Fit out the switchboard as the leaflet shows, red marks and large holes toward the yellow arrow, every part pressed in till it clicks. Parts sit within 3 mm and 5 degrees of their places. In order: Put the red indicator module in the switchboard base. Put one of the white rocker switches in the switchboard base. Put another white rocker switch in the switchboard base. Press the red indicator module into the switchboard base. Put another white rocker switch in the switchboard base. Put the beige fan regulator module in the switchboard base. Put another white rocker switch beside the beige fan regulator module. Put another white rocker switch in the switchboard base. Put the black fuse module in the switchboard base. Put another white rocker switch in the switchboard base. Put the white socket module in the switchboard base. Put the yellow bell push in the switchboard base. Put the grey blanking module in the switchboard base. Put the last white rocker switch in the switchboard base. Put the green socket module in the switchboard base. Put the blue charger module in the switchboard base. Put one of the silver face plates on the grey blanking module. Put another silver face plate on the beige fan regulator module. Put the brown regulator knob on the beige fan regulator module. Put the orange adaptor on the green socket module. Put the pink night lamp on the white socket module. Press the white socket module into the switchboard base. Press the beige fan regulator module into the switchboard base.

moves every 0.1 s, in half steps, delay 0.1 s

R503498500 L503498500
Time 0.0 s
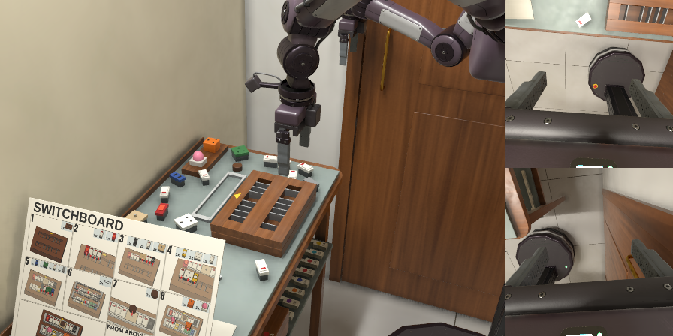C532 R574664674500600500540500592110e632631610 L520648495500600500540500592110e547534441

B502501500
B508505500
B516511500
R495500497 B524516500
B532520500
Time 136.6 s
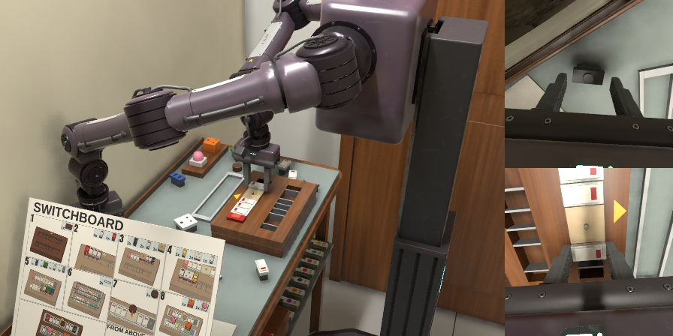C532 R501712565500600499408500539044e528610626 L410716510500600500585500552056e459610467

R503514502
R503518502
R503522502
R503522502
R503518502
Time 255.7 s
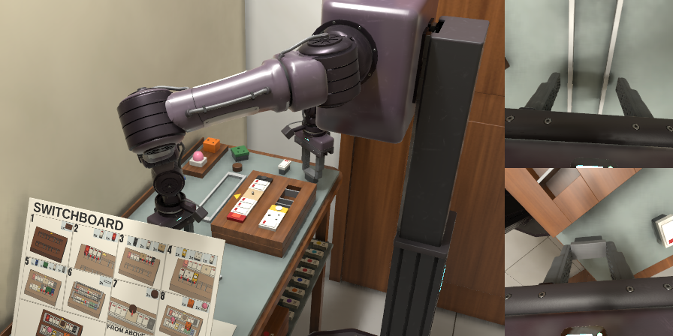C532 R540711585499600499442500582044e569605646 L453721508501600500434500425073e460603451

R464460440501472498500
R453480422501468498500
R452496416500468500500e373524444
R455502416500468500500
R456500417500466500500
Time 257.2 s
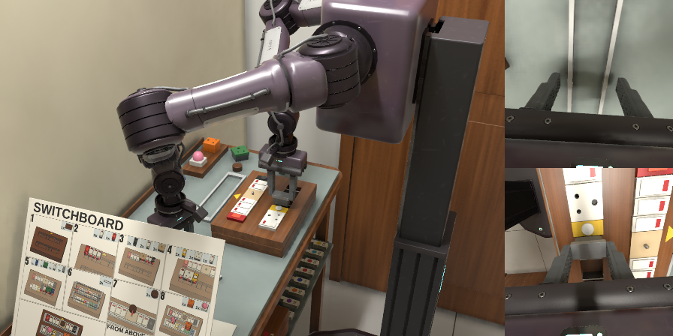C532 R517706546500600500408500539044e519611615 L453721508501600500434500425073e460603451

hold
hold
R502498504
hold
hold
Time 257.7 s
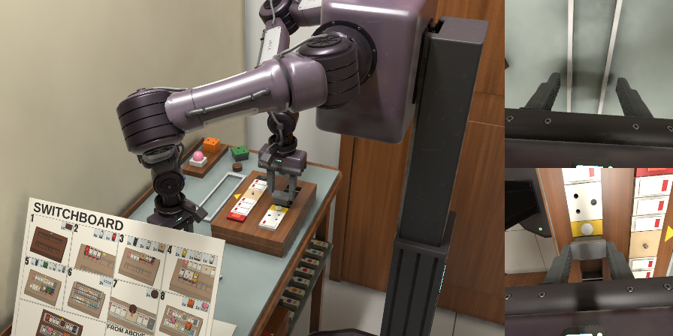C532 R516706546500600500408500539044e519611615 L453721507501600500434500425073e460603451

hold
R503502502
R505504503
R505506503500500497500
R505508503
R503510502
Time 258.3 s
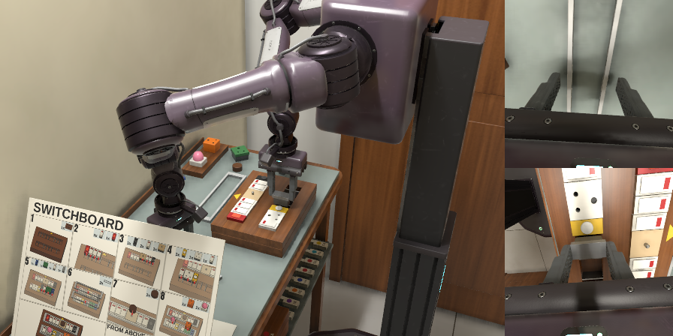C532 R517707547501600500408501539044e519612616 L453721507501600500434500425073e460603451

R502512501
hold
hold
hold
R504500501
R506502499500500503500
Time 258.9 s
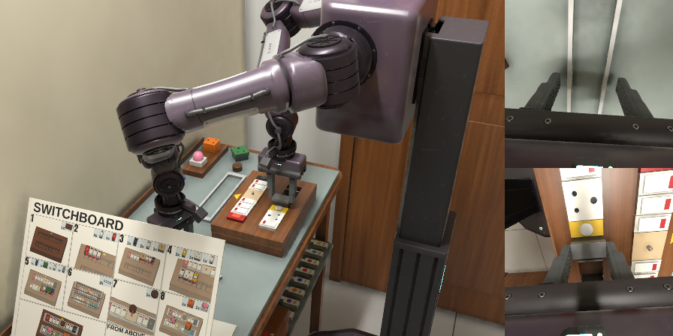C532 R517709547501600500408501539044e520613616 L453721507501600500434500425073e460603451

R504504498
R503506500
R503508502
R504508501
R503504500
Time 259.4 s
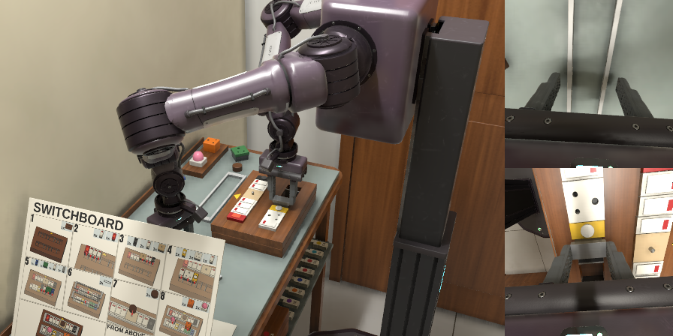C532 R517711547500600500408500539044e520614615 L453721507501600500434500425073e460603451

hold
hold
R503508500
R502514501 L502498501
R502516501
R502514501
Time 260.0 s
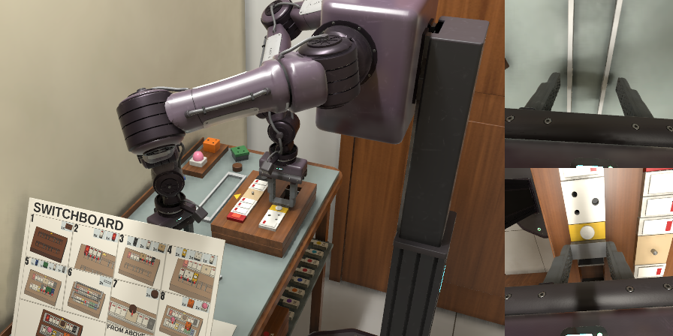C532 R517713547500600500408500539044e520615615 L453721508501600500434500425073e460603451

R502514501
R502514501501500498500
R502512501
R502514501
R502520501
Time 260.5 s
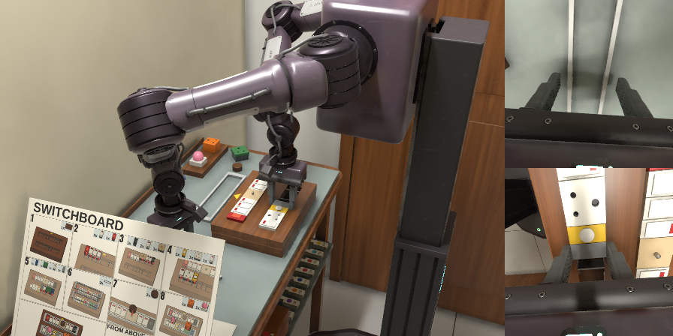C532 R517714547500600500408500539044e520616615 L453721508500600500434500425073e460603451

R500524503
hold
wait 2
R500520503
R500514503
R500510503
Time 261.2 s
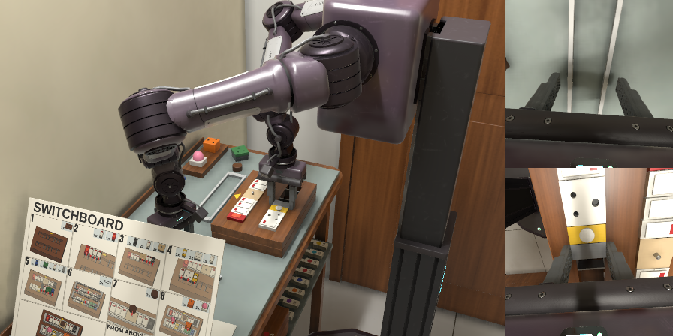C532 R517714547501600500408501539044e520616615 L453721508501600500434500425073e460603451

R500506503e499496502
R502504501
R502502501
hold
R502500501
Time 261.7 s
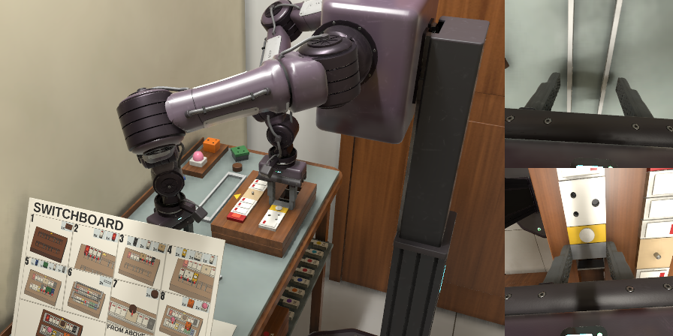C532 R517714547501600500408501539044e520615614 L453721508501600500434500425073e460603451

hold
hold
hold
R502500501500500500514
R502500501500500500510
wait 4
R503486500
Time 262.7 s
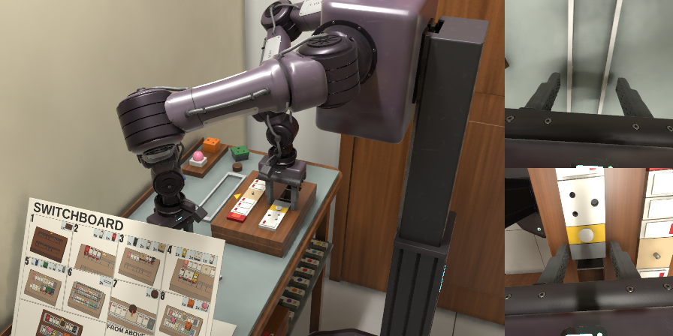C532 R517714547501600500408501539054e520615614 L453721508501600500434500425073e460603451

R503472502500502500500
R504470515499510502500
R506476529499522502500
R508482540500530500500
R509486546500534500500
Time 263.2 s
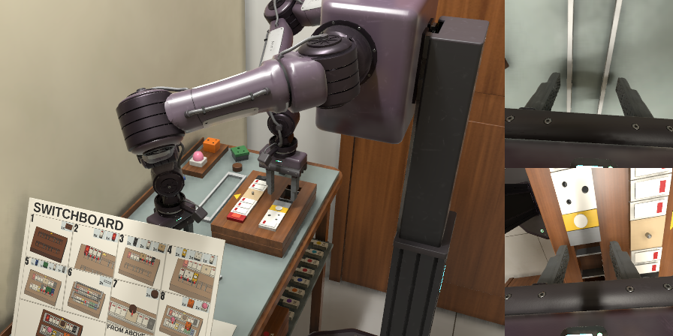C532 R517708552500600500415500552054e524612621 L453721508501600500434501425073e460603451

R508494547500536500500
R506500543500538500500e536490538
R506502543500538500500
R503502547500536500505
R503502547500536500500
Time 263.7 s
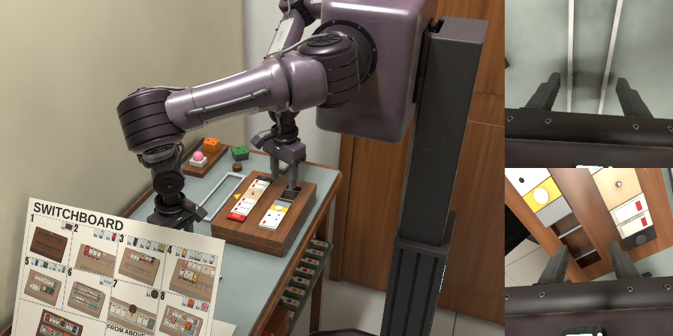C532 R518707565500600500438500578054e535609632 L453721508501600500434500425073e460603451

R505500548500536500500
R506500546500536500500
R505500545500536500503
R506502543500536500500
R505504545502536501500e538488520
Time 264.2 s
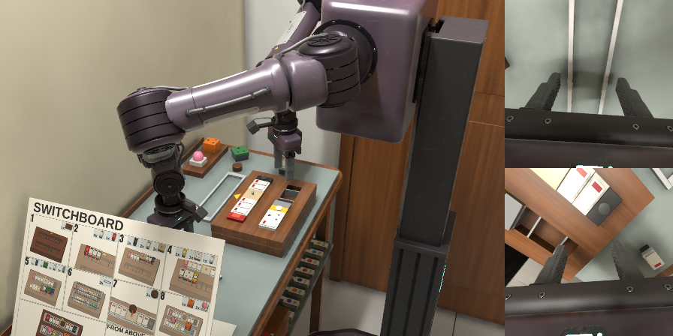C532 R519708578500600499468501595059e548607639 L453721508501600500434500425073e460603451

R503504547502536501500
R503502547500538500500
R506500546500538500500
R505500545500536500500
R505500545500536500500
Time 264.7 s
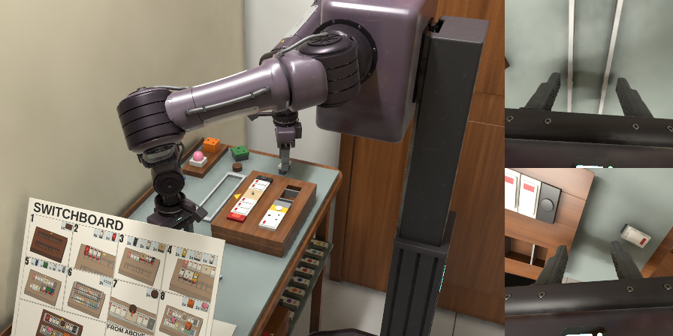C532 R520708591500600500503500600057e559605644 L453721508501600500434500425073e460603451

R505502545500536500500
R505504545500536500504
R505508545500536500500
R506518543500536500500
R505530541500534500500
